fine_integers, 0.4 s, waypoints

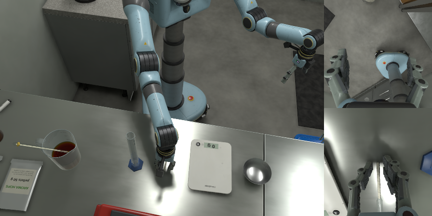R 636 -493 14, 8 -7 -99, -71 -71 0, 22. L 614 241 78, 0 0 -100, 0 -100 0, 104. Camera 999 -750 1120, -46 31 -83, 56 83 0
63603,-49288,1373,28622,-11881,1523,2208,61430,24113,7813,-31415,-5,14,10399

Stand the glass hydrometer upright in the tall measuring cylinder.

63534,-49219,1180,28622,-11885,1535,2206,61405,24095,7830,-31413,-5,5,10400
